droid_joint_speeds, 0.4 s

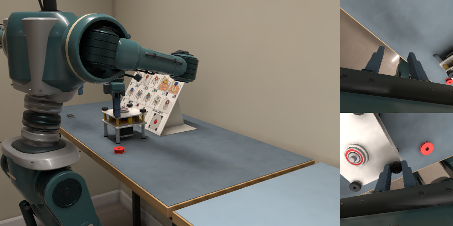R joints 76 4 -89 109 -103 94 130, 295 63 123, 0 0 -100, -42 -91 0, 23. L joints 66 95 -70 132 89 -85 -123, 296 374 162, 0 0 -100, 34 -94 0, 50. Torso joints 471. Base. Camera -480 -1050 455, 67 71 -24, 73 -69 0

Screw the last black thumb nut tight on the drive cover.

[0.00, 0.00, 0.00, 0.00, 0.00, 0.00, 0.02, 0.63, 0.00, 0.00, 0.00, 0.00, 0.00, 0.00, 0.00, 0.54, 0.000, 0.000, 0.000, 0.000]
